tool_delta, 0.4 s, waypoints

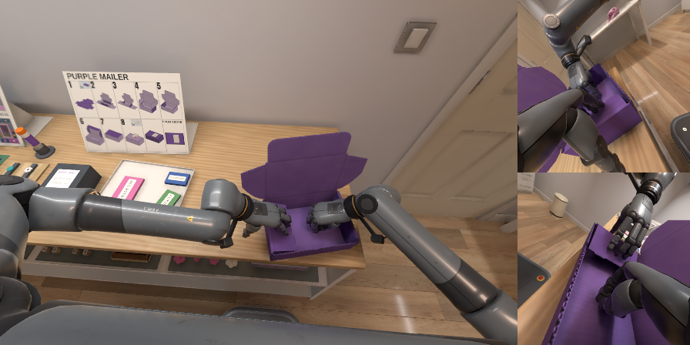R 187 665 271, -5 100 1, -99 -6 14, 0, tips 15 46 122, 24 51 125, 6 51 124, -13 52 121. L 22 614 241, 1 100 0, -99 1 -14, 96, tips 17 13 122, 29 -106 124, 6 -106 124, -18 -107 121. Base. Camera 1504, 0 81 59, 100 0 0

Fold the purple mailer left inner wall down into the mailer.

R501498508501500500500t504516493i499490496m500494497r500500500 L498498503500500500485t500484502i499509501m500509500r501510500 B500500500
